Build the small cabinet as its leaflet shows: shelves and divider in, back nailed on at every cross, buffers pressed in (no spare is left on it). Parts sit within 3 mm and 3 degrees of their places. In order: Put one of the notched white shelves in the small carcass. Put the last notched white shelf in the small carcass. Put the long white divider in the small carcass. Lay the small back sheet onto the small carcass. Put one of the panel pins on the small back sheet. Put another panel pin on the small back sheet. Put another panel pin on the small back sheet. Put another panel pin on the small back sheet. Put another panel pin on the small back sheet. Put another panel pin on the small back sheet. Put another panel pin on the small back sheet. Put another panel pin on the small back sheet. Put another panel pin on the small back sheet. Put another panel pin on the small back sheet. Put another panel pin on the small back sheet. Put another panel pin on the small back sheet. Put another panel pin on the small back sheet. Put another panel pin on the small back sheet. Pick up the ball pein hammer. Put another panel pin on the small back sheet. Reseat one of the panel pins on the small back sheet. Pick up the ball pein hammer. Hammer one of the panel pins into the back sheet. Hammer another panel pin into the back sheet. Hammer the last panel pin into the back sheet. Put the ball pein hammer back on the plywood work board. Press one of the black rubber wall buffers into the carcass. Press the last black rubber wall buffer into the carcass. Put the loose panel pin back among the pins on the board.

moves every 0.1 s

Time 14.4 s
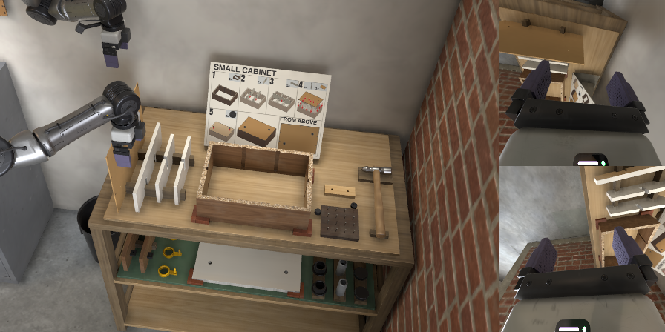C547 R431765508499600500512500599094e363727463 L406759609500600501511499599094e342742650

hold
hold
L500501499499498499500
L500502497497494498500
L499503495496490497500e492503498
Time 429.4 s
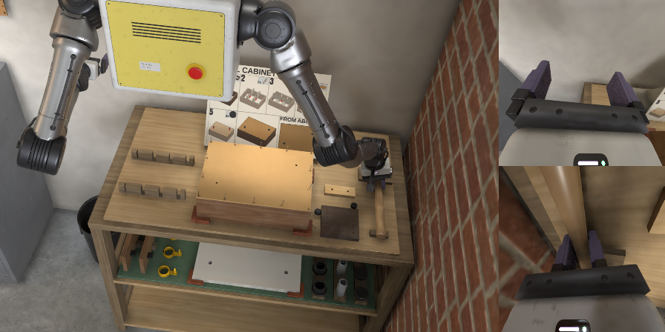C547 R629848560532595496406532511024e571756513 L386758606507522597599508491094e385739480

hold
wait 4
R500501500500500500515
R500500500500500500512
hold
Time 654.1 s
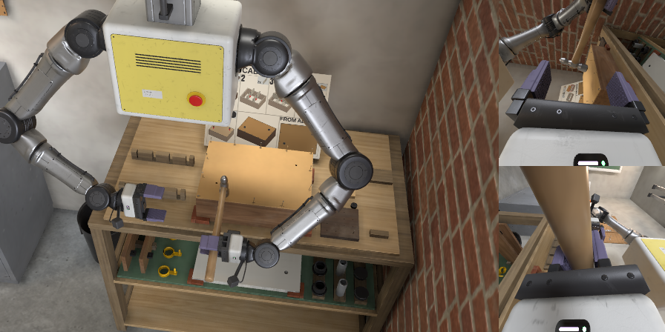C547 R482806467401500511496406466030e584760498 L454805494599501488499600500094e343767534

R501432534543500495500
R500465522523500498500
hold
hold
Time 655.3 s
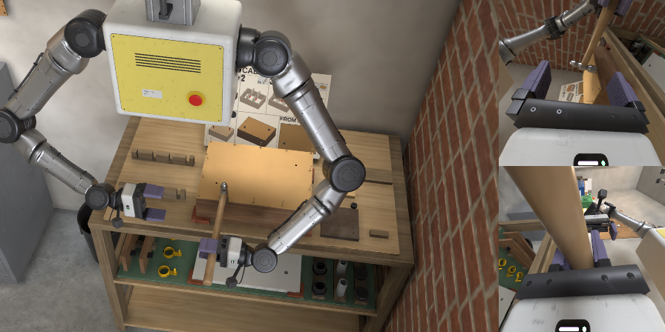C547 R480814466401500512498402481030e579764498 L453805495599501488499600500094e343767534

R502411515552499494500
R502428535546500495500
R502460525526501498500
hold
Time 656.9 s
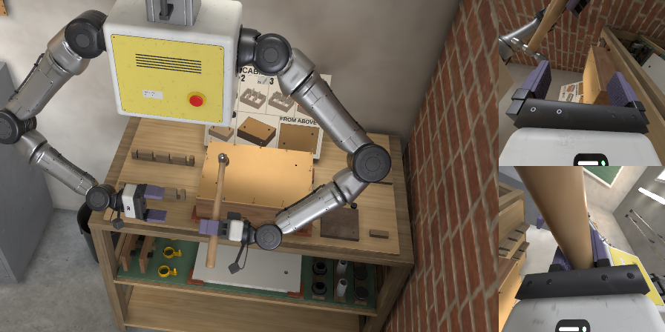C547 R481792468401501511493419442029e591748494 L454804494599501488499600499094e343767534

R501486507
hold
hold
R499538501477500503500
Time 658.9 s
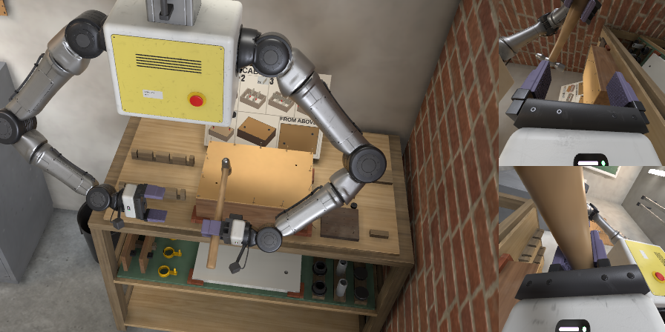C547 R482804472401499512497405469029e586758500 L454805494599501488499600500094e343767534

R498568492462498503500
R498501478504499498500
R499444474531499494500
R501416495547500494500
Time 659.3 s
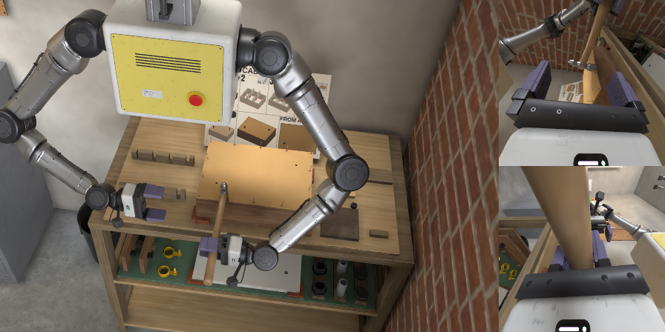C547 R481814467401500511498402483031e581762497 L453805495599501488499600500094e343767534

R501414526552500494500
R501442533538500496500
R500473517517500498500
hold
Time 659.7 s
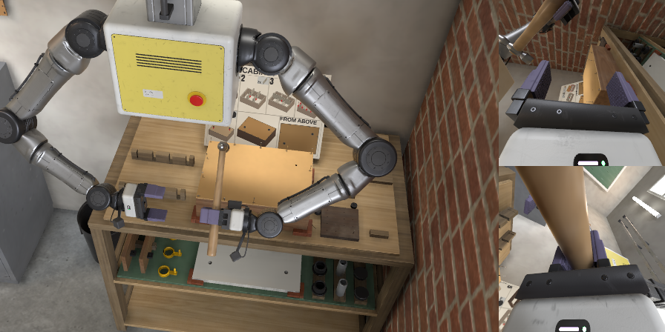C547 R481786474401501511492428431029e593747496 L454805495599501488499600500094e343767534

hold
R500503510502500500500
R500505519
R500504517
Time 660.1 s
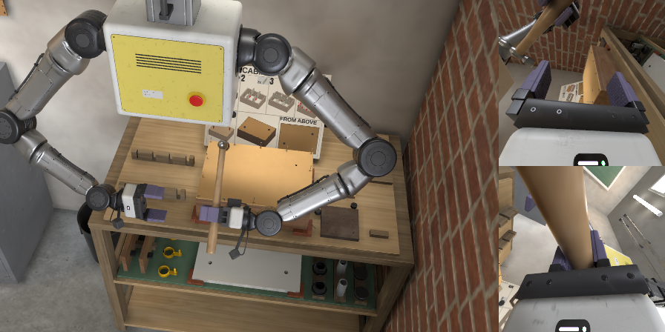C547 R481787477401501511492427432029e593748497 L454805494599501488499600500094e343767534

R500507505499500500500
R500536490478500502500
R499570481455500505500
R498587479444500506500
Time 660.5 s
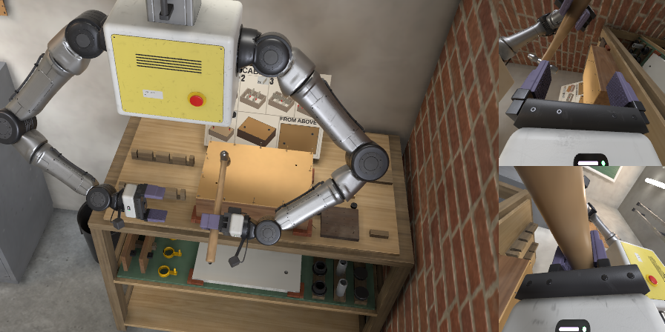C547 R481802475401500512495409460029e588757500 L454805494599501488499600500094e343767534

R498581479449499505500
R499528474484499500500
R501465470523499495500e511480481
R503434486539499495500
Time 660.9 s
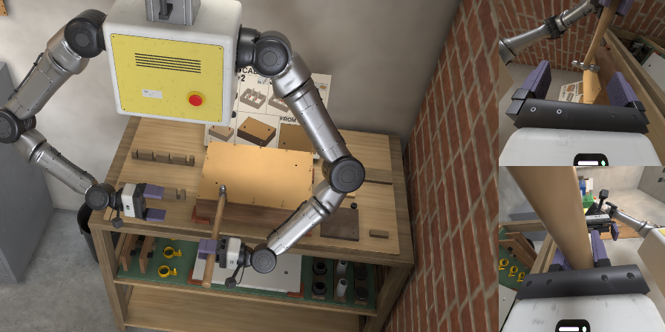C547 R480817468401500512499401489030e578764498 L453805495599501488499600500094e343767534

R503437516538499496500
R502449539534500496500
R501452543531500497500
R501466529523500498500
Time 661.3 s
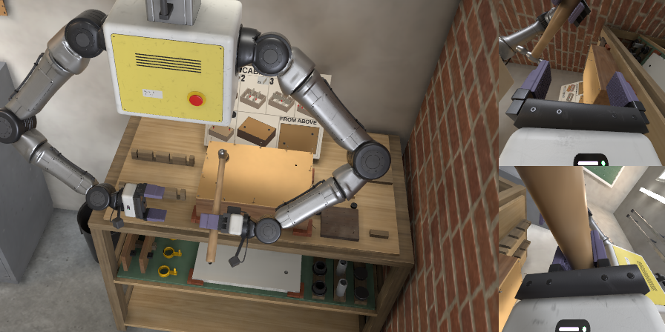C547 R481791476401501510493422438029e592750499 L454805495599501488499600500094e343767534

R501483513
hold
hold
R501536491477500503500
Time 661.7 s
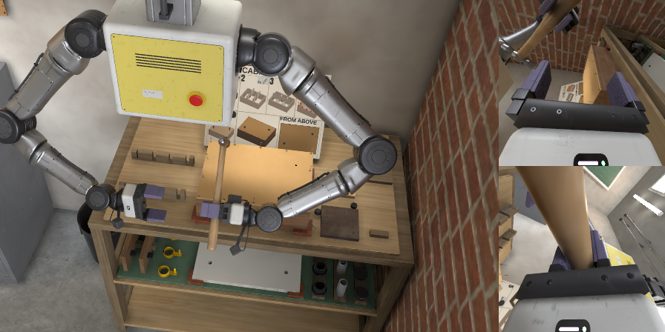C547 R481787479401501511492427432029e594748499 L454805494599501488499600500094e343767534

R503573482453500505500
R501591479442500506500
R498581479449499505500
R499530476484499501500
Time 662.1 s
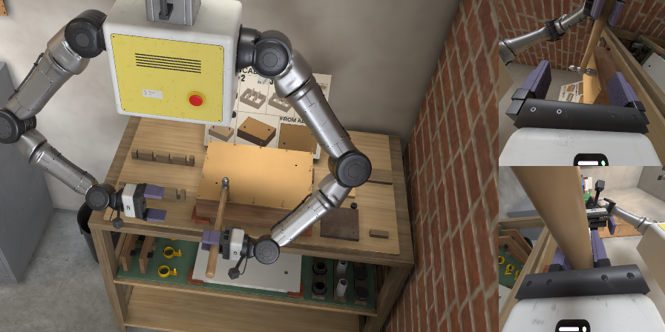C547 R482817472401498512501400494034e579767503 L454805494599501488499600500094e343767534

R500468472522499496500
R502435487538499494500
R503437514538500495500
R502450537533500496500
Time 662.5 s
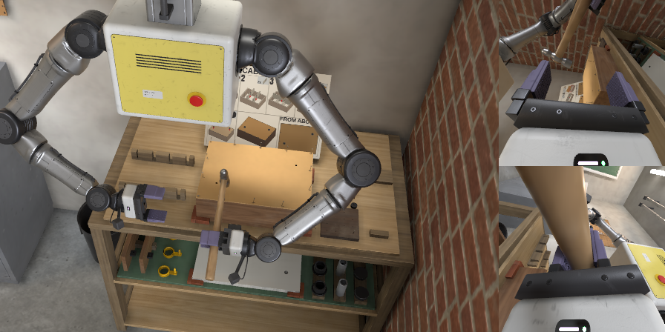C547 R482800468401501511495410456029e587756497 L454804494599501488499600499094e343767534

R501453543531500497500
R501466530522500498500
R501483513511501500500
hold
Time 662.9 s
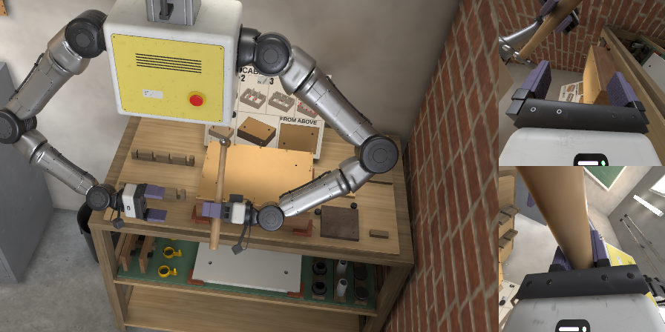C547 R483787480401501511492427432029e595747500 L454805494599501488499600500094e343767534

hold
R500537489477500502500
R501573479453500504500
R499590476442500506500
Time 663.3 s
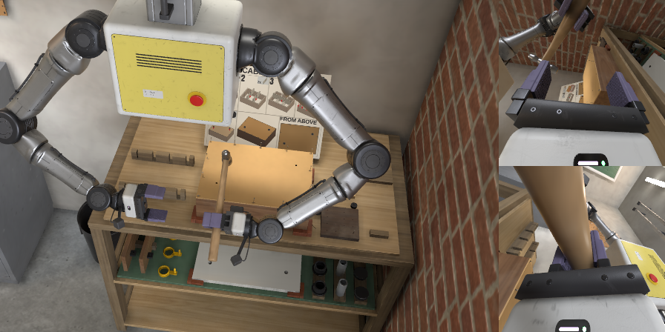C547 R483801476401500512495408461029e589756501 L454805494599501488499600500094e343767534

R498581478448499505500
R499533476481499501500e475518491
R499470471520499496500
R501434483538499495500
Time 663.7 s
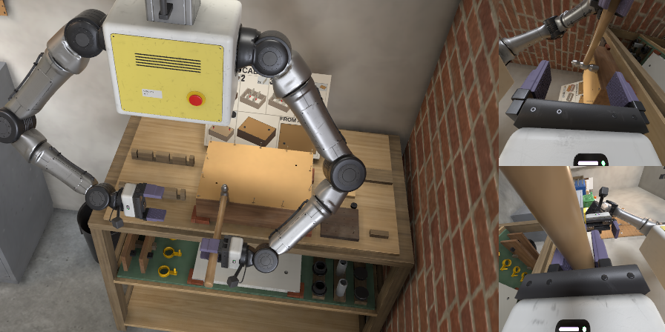C547 R481814466401500512498401485030e579764498 L453805495599501488499600500094e343767534

R502436512537499496500
R502447537533500496500
R502450544530500497500
R502462530523500498500
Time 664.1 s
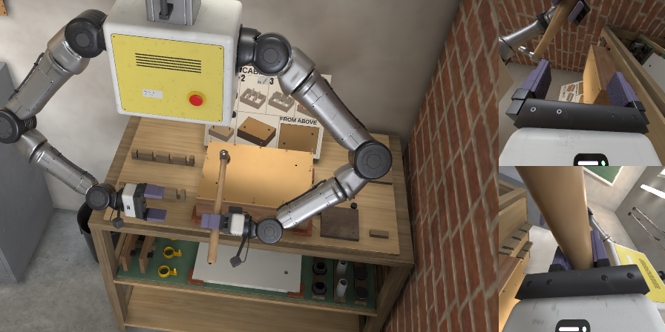C547 R482791476401501510493419441029e593749498 L454805495599501488499600500094e343767534

R502481514
hold
R499499500501501500500
hold
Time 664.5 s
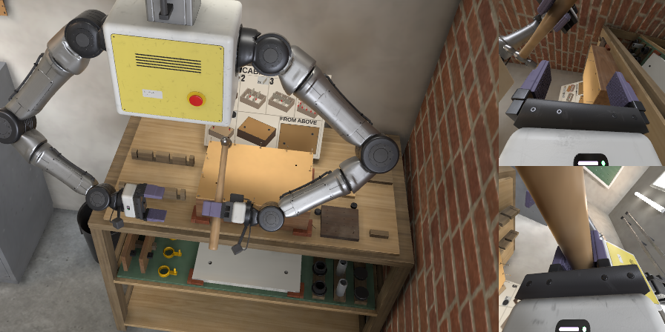C547 R483786479401500511492425434029e595746499 L454805494599501488499600500094e343767534

hold
R500506499498500500500
R499536492477500502500
R498569484455500505500
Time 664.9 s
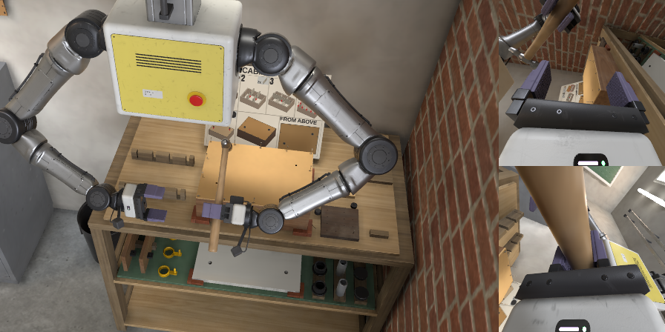C547 R483791478401501512493417445029e593749499 L454805494599501488499600500094e343767534

R497586480444499506500
R497582478448499505500
R498529474484499501500
R500466469523499496500
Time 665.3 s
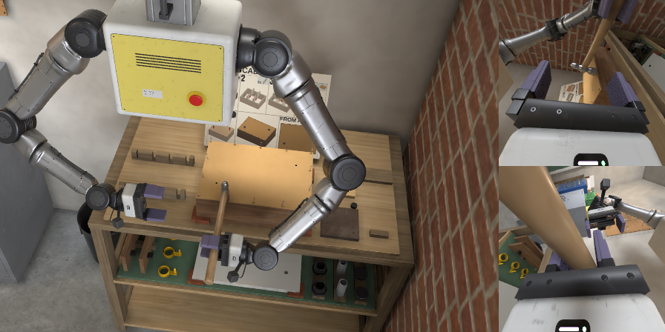C547 R481818470401499512501400498035e578767501 L453805495599501488499600500094e343767534

R502436486538499494500
R503438515537499495500
R502449539533500496500
R502452543531500497500
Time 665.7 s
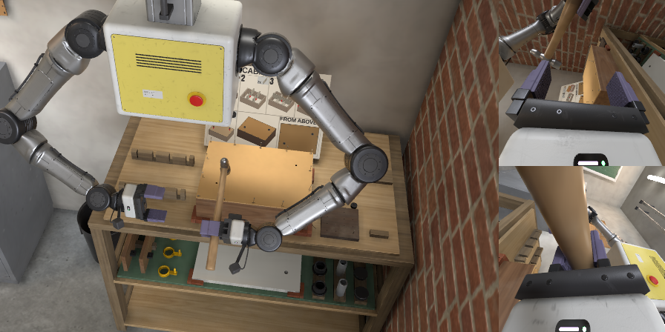C547 R482794473401501511494413451029e590752497 L454805494599501488499600500094e343767534

R503465529522500498500
R502483513511501500500
hold
hold
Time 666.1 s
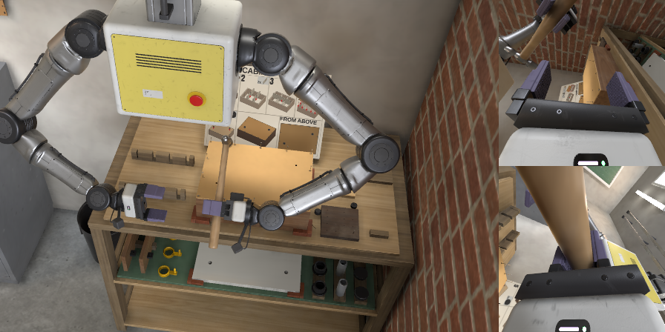C547 R483786480401500511493424436029e595746499 L454805494599501488499600500094e343767534

R501482497499499514500
R505468494497499525500
R505474495498499521500
R501497496496498507500
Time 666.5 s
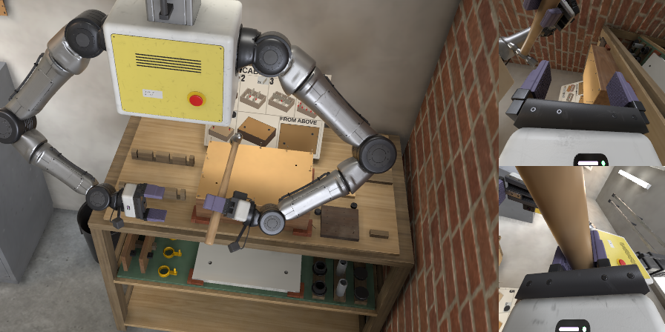C547 R484777479403477512511422439029e594750502 L454805494599501488499600500094e343767534

R495544492481496494500
R492589485463494486500
R491619482453495482500
R492615482455497482500
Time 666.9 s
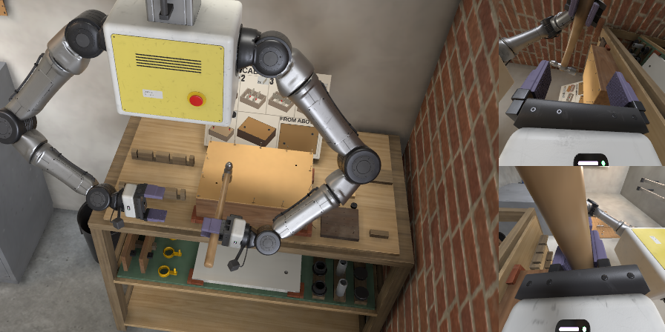C547 R481807474401495512503401483029e583762501 L454805494599501488499600500094e343767534

R500533482490499493500
R508437483526500507500
R512382504544502515500
R509376534547505517500e546457514
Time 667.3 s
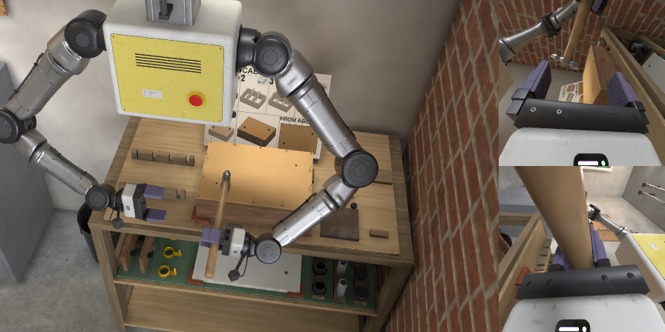C547 R482803468401493511504404474030e586757498 L453805494599501488499600500094e343767534

R503416539533505512500
R501462521515503506500
R500491502
hold
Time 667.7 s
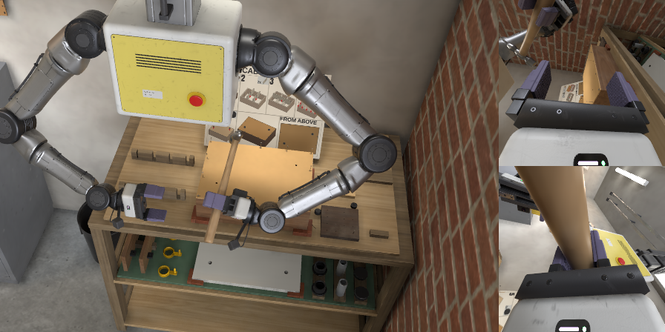C547 R484775479403476511513421441029e595750502 L454805494599501488499600500094e343767534

R500502500501500499500
R496537494487497494500
R492582483467494487500
R488618478452495482500
